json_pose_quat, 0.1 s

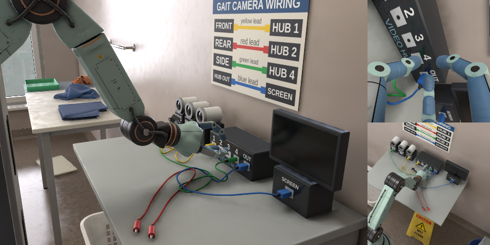R 680 -50 89, 94 -1 -34, 21 -76 61, 26, tips 0 -21 146, 18 10 146, -18 11 147. Base. Camera 166 -791 427, 45 84 -29, 88 -47 0
{"arm": {"position": [0.680, -0.050, 0.089], "rotation": [0.202, 0.768, 0.279, 0.539], "gripper": 0.026, "thumb": [0.000, -0.021, 0.146], "index": [0.018, 0.010, 0.146], "middle": [-0.018, 0.011, 0.147]}, "base": [0.000, 0.000, 0.000]}

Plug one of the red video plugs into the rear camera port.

{"arm": {"position": [0.669, -0.059, 0.093], "rotation": [0.216, 0.785, 0.250, 0.523], "gripper": 0.027, "thumb": [0.000, -0.022, 0.147], "middle": [-0.019, 0.011, 0.147]}}
